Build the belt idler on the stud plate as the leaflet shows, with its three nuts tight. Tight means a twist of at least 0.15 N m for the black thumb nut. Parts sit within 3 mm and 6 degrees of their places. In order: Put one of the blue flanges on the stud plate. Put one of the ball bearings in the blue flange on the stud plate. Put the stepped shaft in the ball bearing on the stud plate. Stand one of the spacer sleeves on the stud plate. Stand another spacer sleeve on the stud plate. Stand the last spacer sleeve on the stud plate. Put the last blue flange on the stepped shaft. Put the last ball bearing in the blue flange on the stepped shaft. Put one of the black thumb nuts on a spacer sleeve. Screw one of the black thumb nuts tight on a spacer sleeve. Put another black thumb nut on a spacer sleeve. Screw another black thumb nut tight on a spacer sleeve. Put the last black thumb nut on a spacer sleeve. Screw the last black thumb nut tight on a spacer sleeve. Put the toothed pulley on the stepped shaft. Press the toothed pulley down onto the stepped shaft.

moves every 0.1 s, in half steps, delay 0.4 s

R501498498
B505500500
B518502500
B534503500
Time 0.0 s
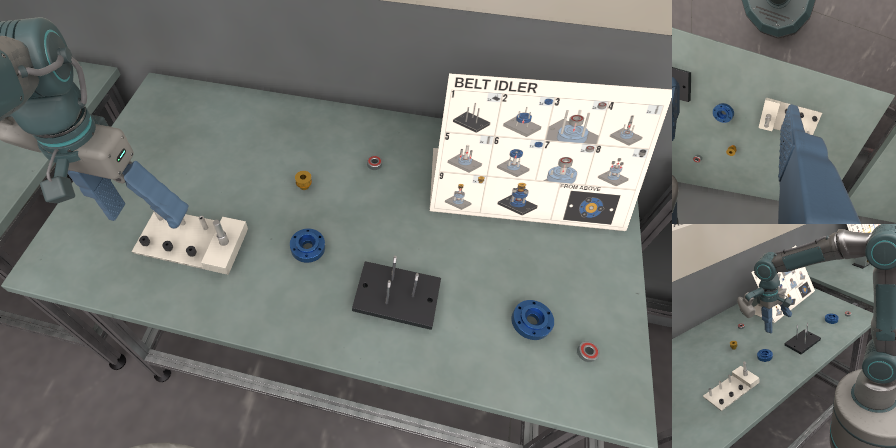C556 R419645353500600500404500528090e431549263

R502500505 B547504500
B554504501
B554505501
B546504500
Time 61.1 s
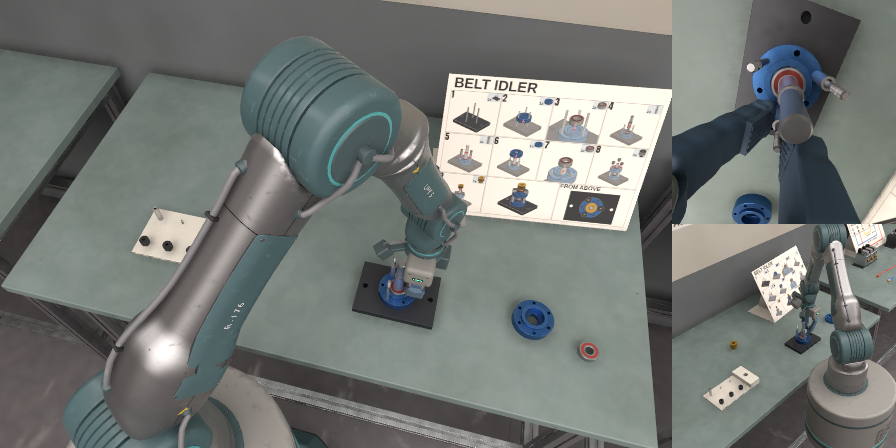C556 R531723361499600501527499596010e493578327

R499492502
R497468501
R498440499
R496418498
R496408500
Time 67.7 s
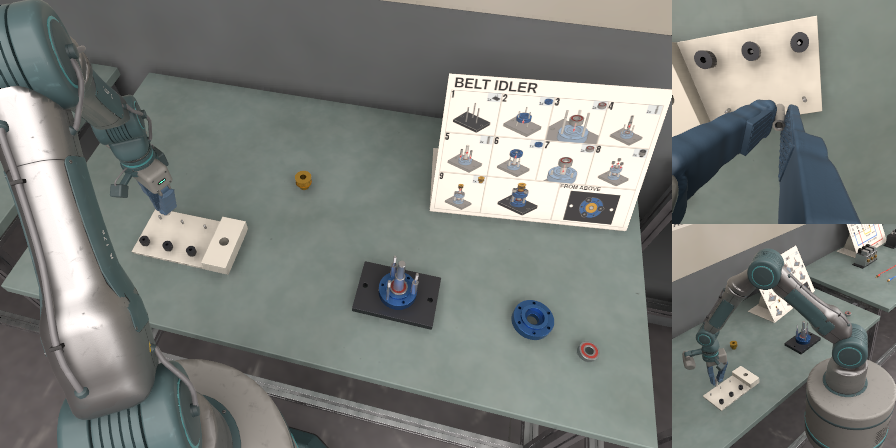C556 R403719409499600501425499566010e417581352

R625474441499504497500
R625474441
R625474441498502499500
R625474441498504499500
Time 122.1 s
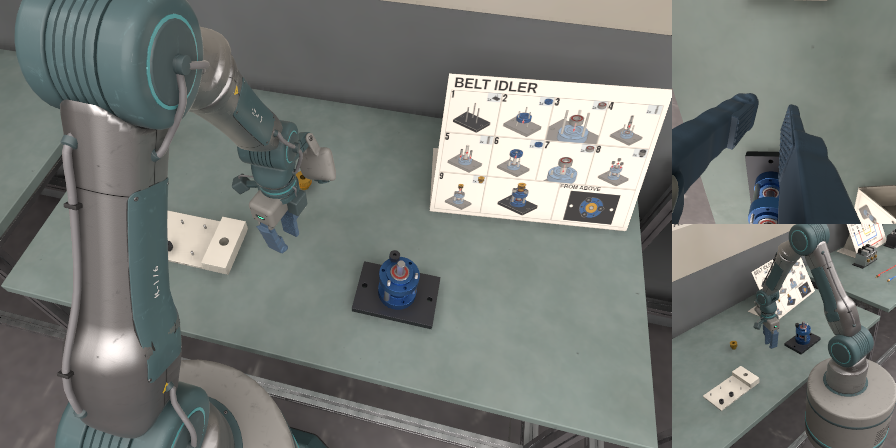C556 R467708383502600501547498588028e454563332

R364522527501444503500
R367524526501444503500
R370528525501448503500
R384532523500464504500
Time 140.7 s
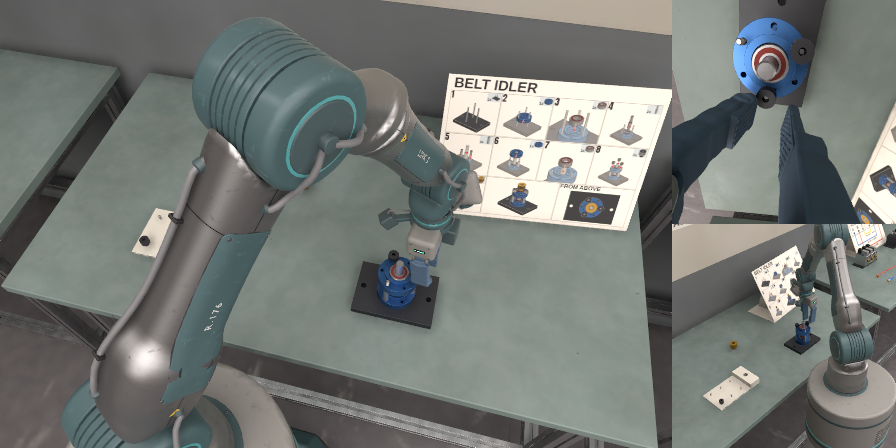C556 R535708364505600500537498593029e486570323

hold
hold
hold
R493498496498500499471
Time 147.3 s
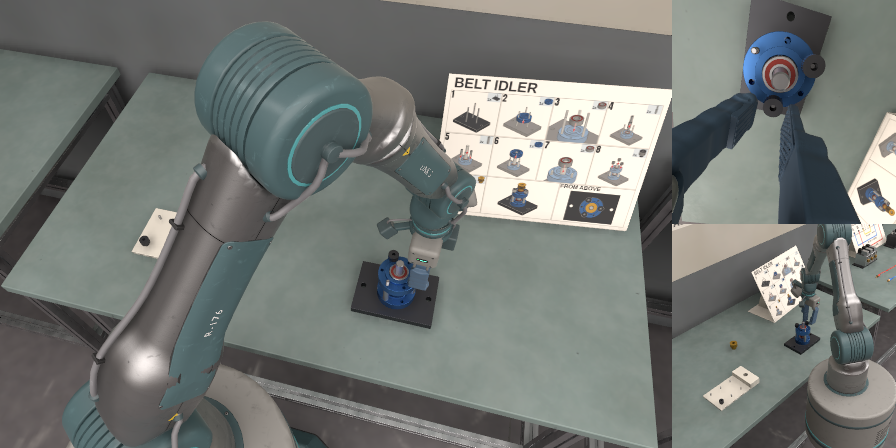C556 R533709363502600503530496595029e487570322

R496498494499500502471
R494500490
hold
R497498496501504498500
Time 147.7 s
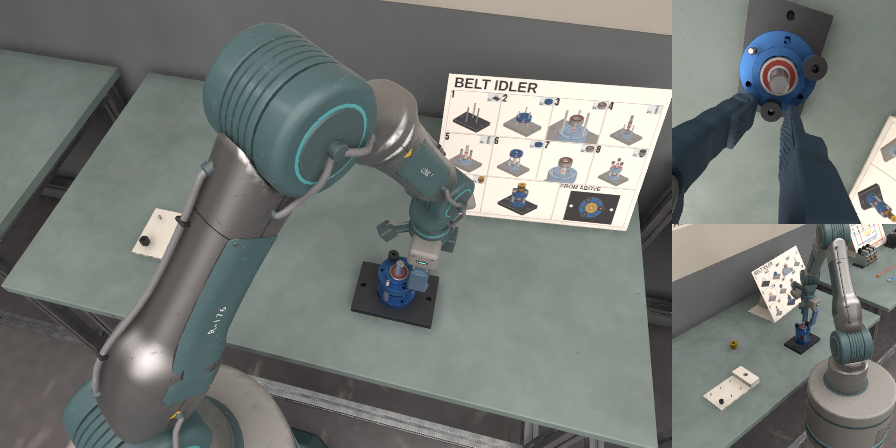C556 R533711363501600503530496595029e487571322

R497498496500518500500
R498498495500532500500
R498498495500534500500
R498498495500528500500
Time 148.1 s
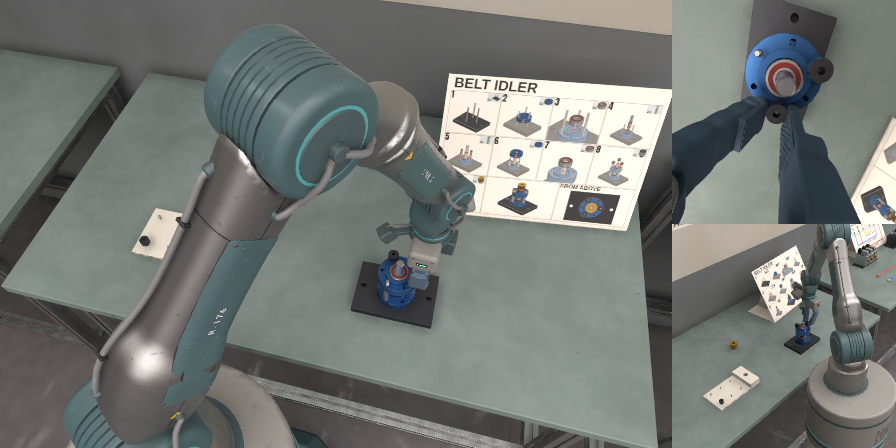C556 R533711362500600503530497595019e488571322

hold
R497498496500506500500
hold
hold
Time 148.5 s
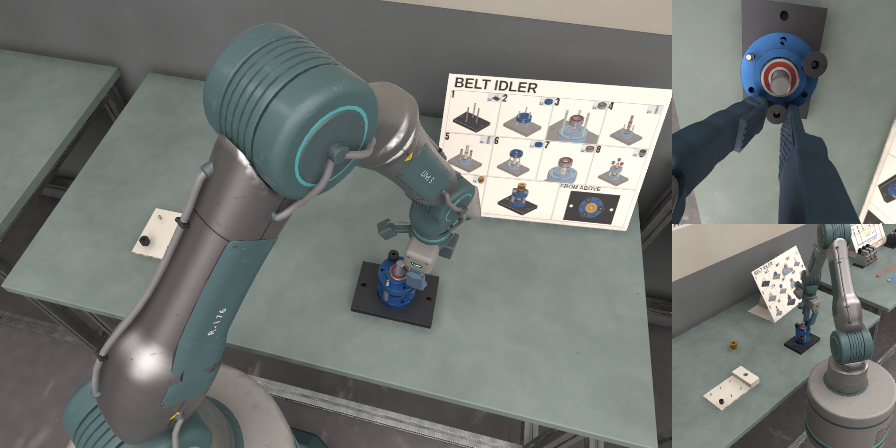C556 R533711362501600503546497589018e488571322

R499496497500500500510
R498496499
hold
R498492499
R498470499
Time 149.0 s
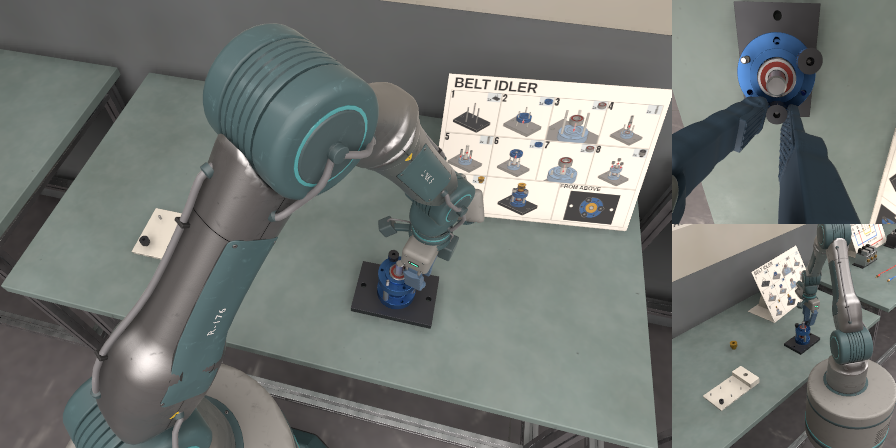C556 R533711362501600503552497586018e488571322

R493444501500498500500
R462436508500486500500
R427448517500474500500
R395472524498464499500
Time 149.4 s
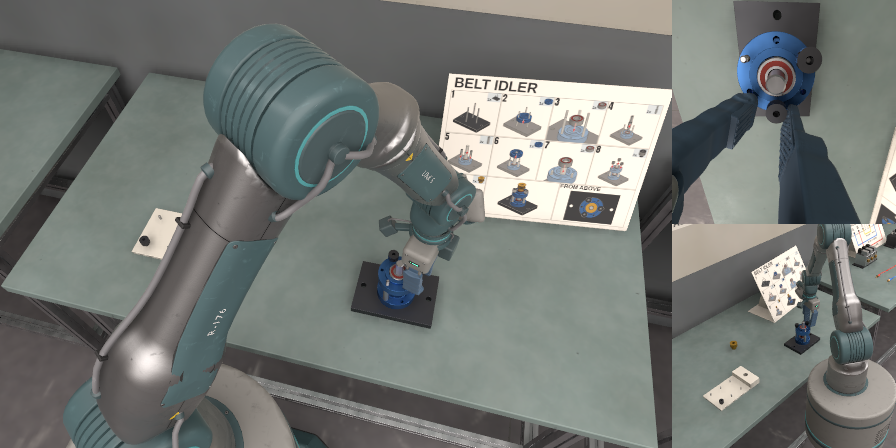C556 R533711362501600503552497586028e488571321

R378492527498458499500
R370508528500456500500
R370512529500456500500
R370516529499456502500
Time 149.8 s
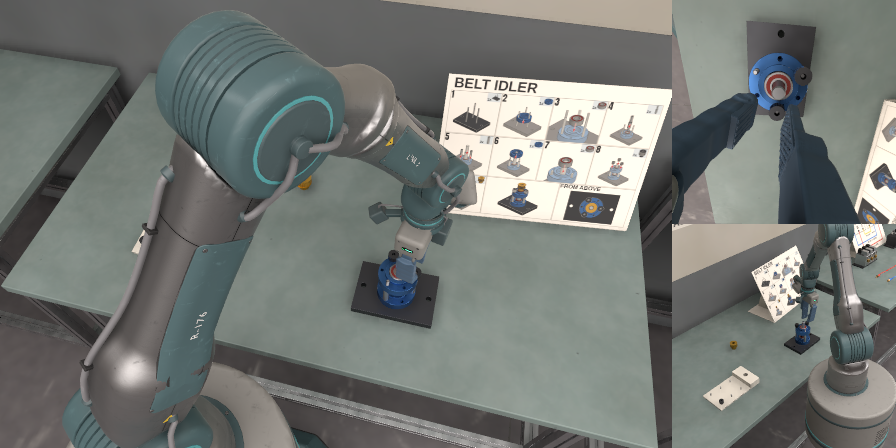C556 R526700363501600503544497590028e479565318

R370516529499456502500
R370518529499458502500
R370516529501456503500
R370518529501456503500
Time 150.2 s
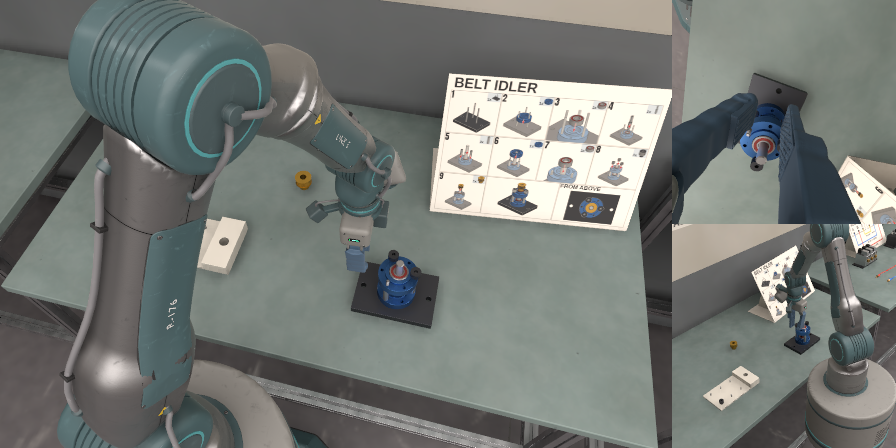C556 R502701369501600503516497599028e467561320

R370518528499456502500
R370518529499456502500
R371516530501456503500
R371518530501456503500
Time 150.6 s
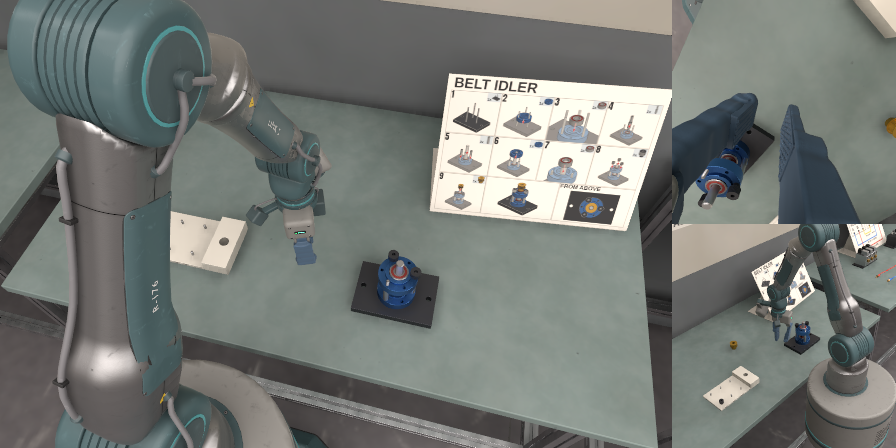C556 R475704375501600502485498599028e456560325

R371518530499458502500
R370518529499456502500
R371518530501456503500
R372520528501456503500
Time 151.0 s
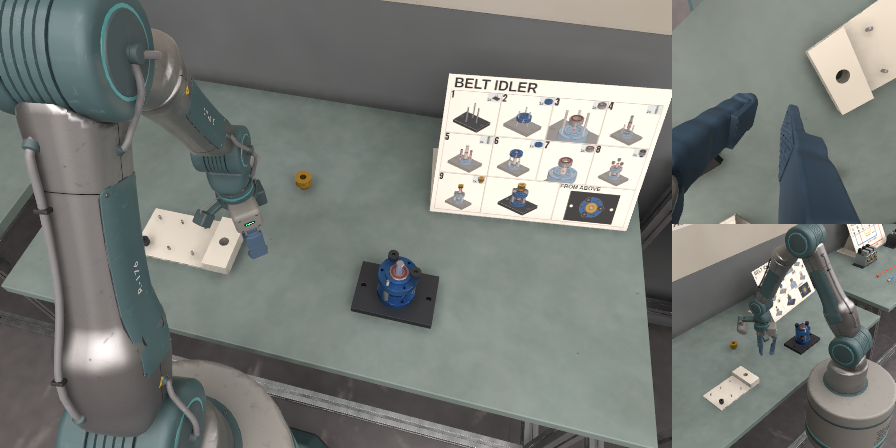C556 R449708381501600501456499590028e444562331

R372520528498458504500
R372524528498458504500
R378528531499460502500
R391534527501472503500
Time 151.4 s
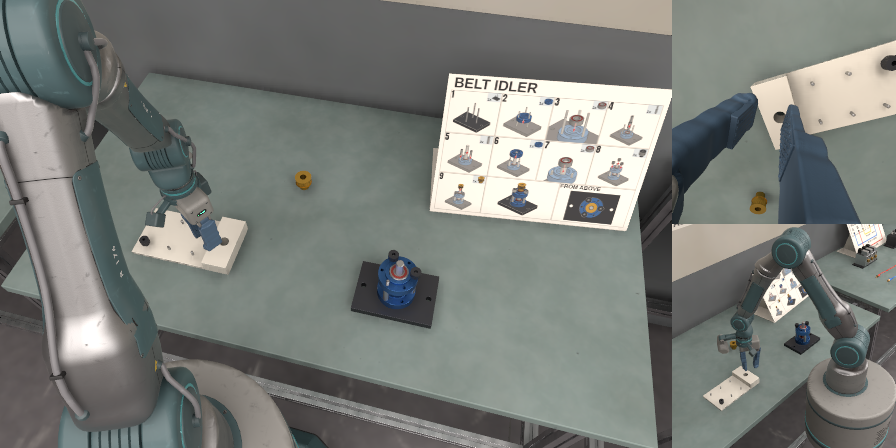C556 R423712387501600501431500572028e430566337

R412536521
R445534511
R473530505
R493518501
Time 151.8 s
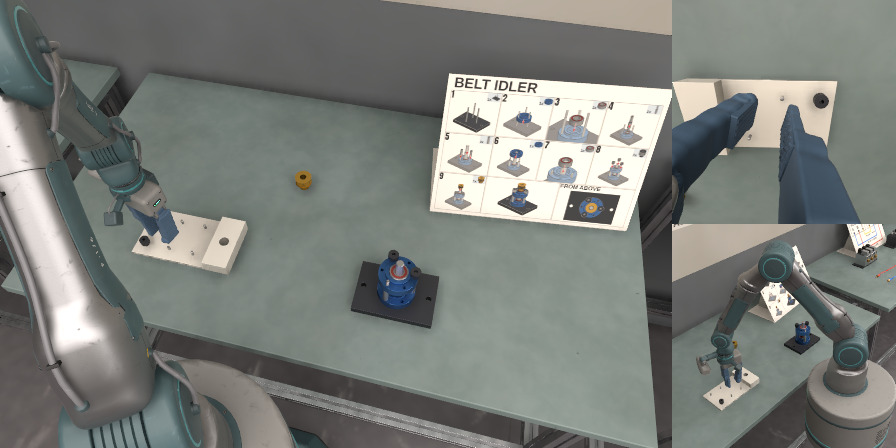C556 R398717393501600500413501549028e415573343

hold
hold
hold
hold
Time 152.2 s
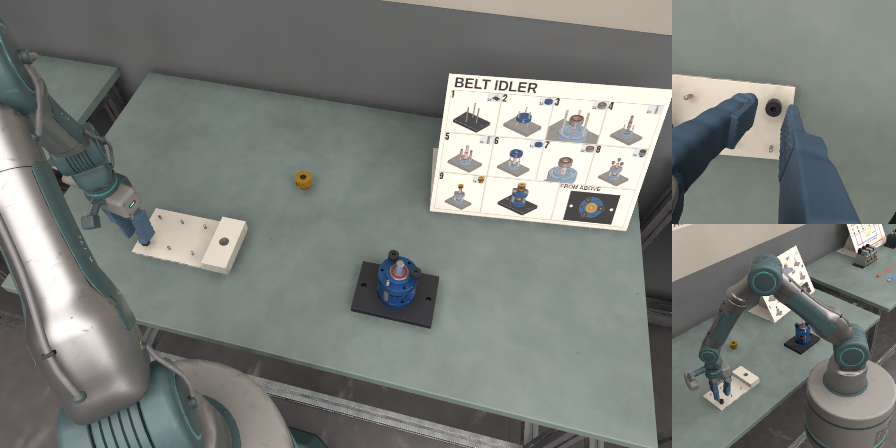C556 R385724396501600500410501545028e407580348

hold
R504498497
hold
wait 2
R502516496
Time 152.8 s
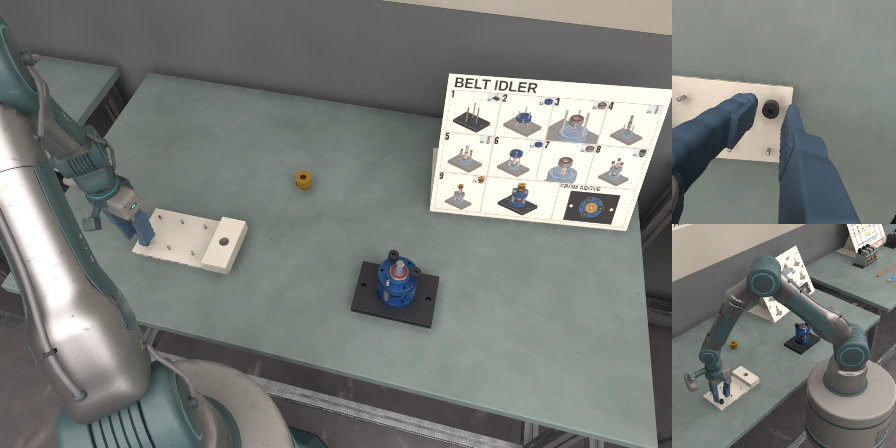C556 R384725396500600500411500545028e407581348

R503534495
R505540494
R504526496
R504512496
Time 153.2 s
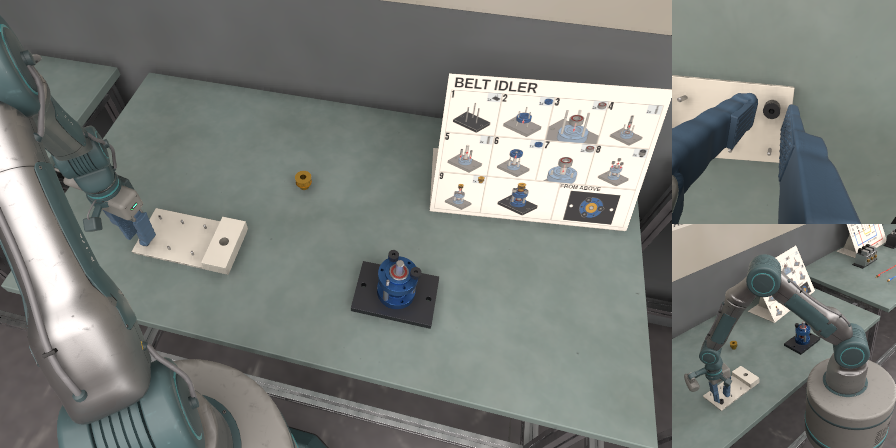C556 R385725396500600500411500545028e407581348

hold
hold
hold
R501496498500500500482
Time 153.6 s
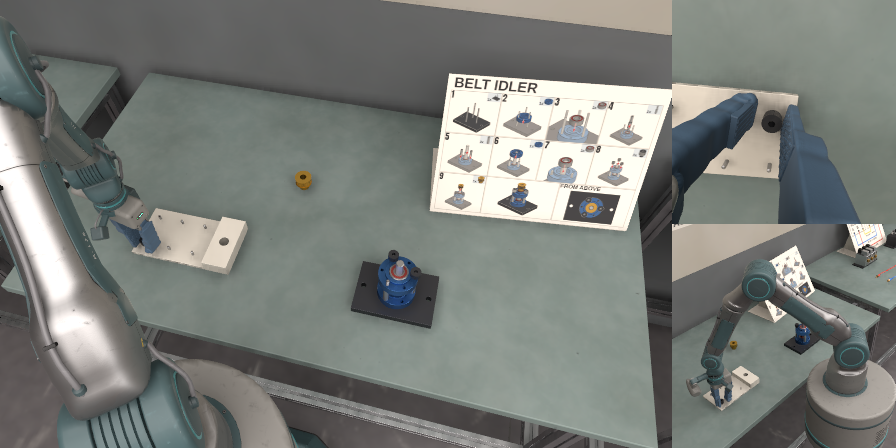C556 R385733395500600500411500545028e405585352

hold
hold
hold
R506482496
R512456495
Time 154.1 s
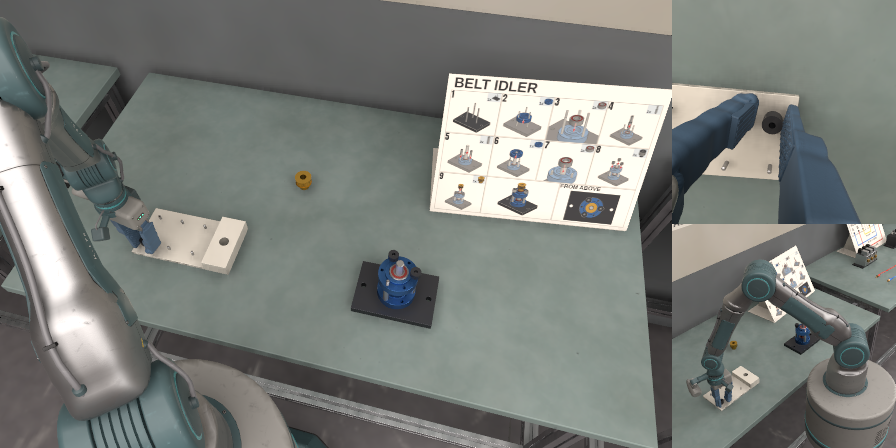C556 R385733395500600500411500545021e405586352

R540438486502496501500
R583438472500494500500
R615448461500492500500
R626458457498492499500
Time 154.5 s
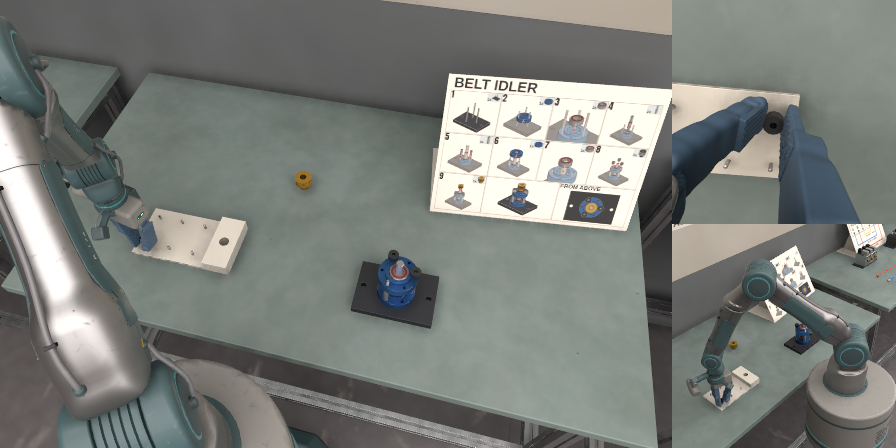C556 R386731395500600500411500545018e406585351

R629464456499490497500
R629470456499490497500
R630472457499490497500
R630472457498492499500
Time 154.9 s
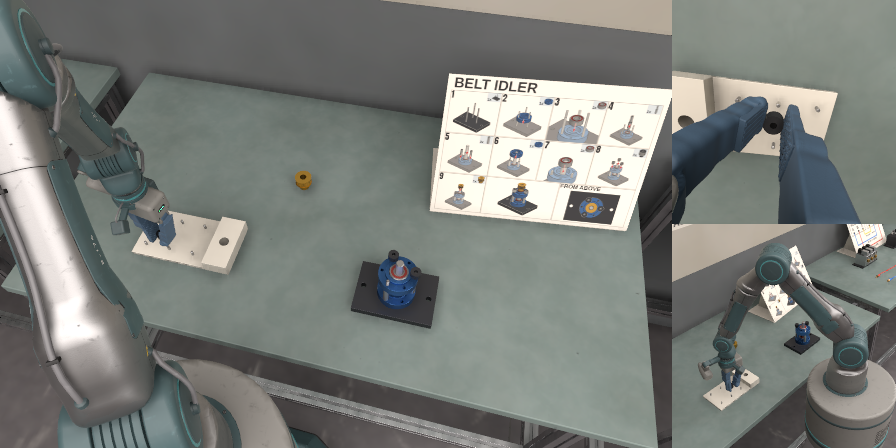C556 R403720390499600501409499541018e416574344

R630472457498492499500
R631474455499492497500
R631474455499490497500
R630472457499490497500
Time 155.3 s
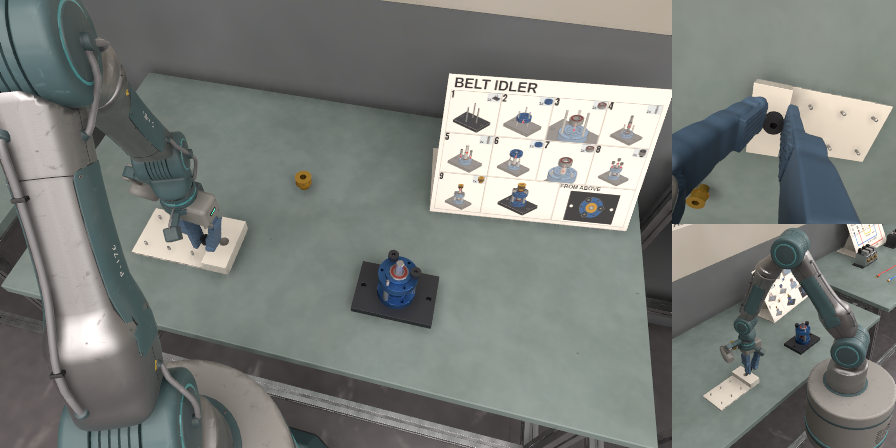C556 R429714382499600501406499534018e431566338

R630472457499490497500
R630474457499492497500
R630476457499492497500
R631474460499492497500
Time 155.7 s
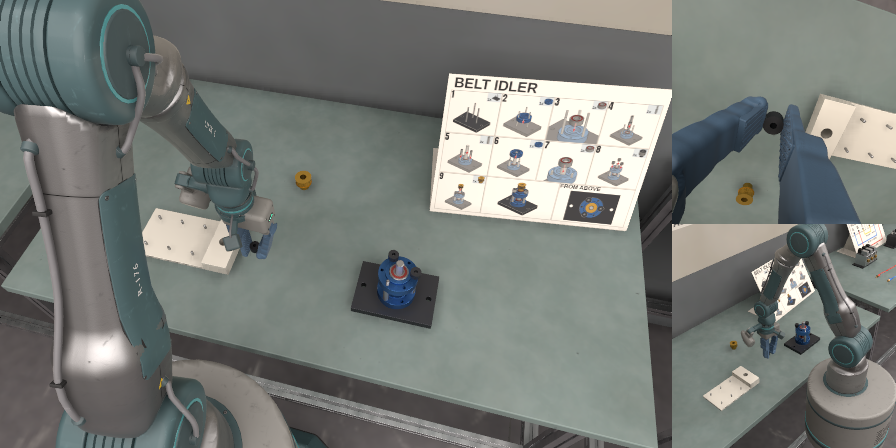C556 R455709374499600501404498529018e446561330

R629476459497490496500
R629480459497490496500
R622490460499492497500
R611500465
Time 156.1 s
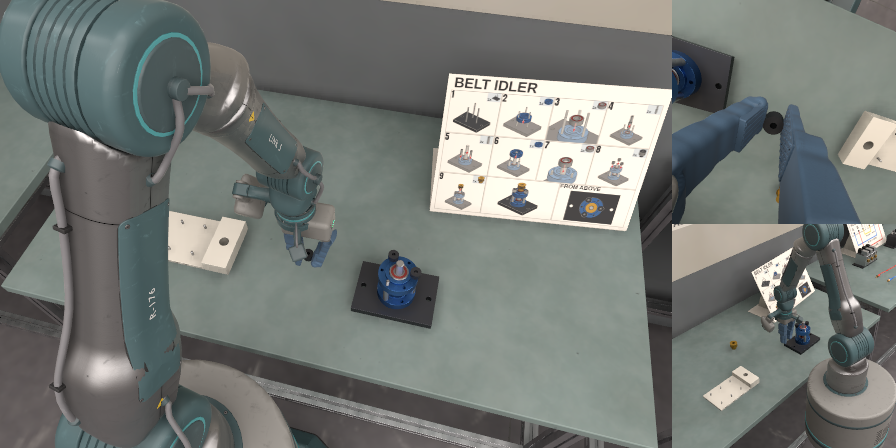C556 R481704366499600501403498523018e458559321

R582512474
R545524486
R513524495
R501512498
